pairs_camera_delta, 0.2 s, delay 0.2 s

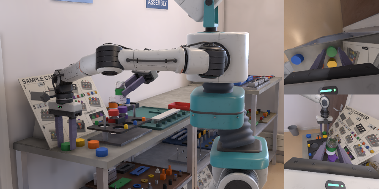R -89 -11 1613, -72 59 -38, -55 -14 82, 46. L -286 192 1419, 1 99 17, -84 -8 54, 53. Base. Camera 446, -2 -99 -17

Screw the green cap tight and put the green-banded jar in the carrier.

R: position x=+0 y=+0 z=+0 grip=-10 | L: position x=+0 y=+0 z=+0 rotation rx=+0.1 ry=+0.0 rz=+0.0 grip=-51 | base forward=+0 left=+0 turn_left=+0.0
